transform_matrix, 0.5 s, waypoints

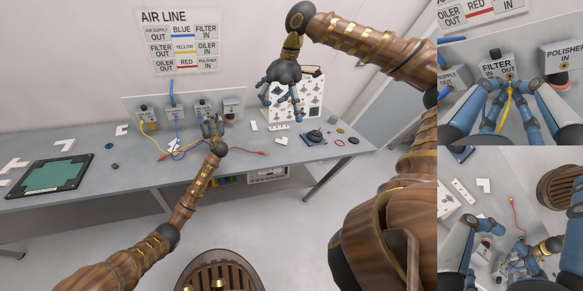R 642 -352 329, 1 0 -100, -19 98 0, 34, tips 0 -26 163, 146 0 157, -1 27 163, -145 0 158. L 832 -81 143, 99 4 -12, 10 -84 53, 11, tips 0 15 178, 15 0 178, 0 -16 178, -15 -1 179. Base. Camera 116 -17 670, 68 -11 -73, -17 -99 0
right matrix: -0.981 -0.194 0.005 0.642 -0.194 0.981 -0.003 -0.352 -0.005 -0.004 -1.000 0.329; gripper: 0.034; thumb: 0.000 -0.026 0.163; index: 0.146 0.000 0.157; middle: -0.001 0.027 0.163; ring: -0.145 0.000 0.158
left matrix: 0.076 0.098 0.992 0.832 0.537 -0.842 0.042 -0.081 0.840 0.530 -0.116 0.143; gripper: 0.011; thumb: 0.000 0.015 0.178; index: 0.015 0.000 0.178; middle: 0.000 -0.016 0.178; ring: -0.015 -0.001 0.179
base: 0.000 0.000 0.000

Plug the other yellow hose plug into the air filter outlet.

right matrix: -0.981 -0.194 0.005 0.641 -0.194 0.981 -0.003 -0.352 -0.005 -0.004 -1.000 0.329; thumb: 0.000 -0.027 0.163; middle: -0.001 0.028 0.163; ring: -0.146 0.000 0.158
left matrix: 0.076 0.097 0.992 0.837 0.537 -0.842 0.041 -0.080 0.840 0.530 -0.116 0.143; gripper: 0.000; thumb: 0.000 -0.012 0.160; index: -0.022 0.000 0.150; middle: 0.000 0.020 0.150; ring: 0.024 0.001 0.149
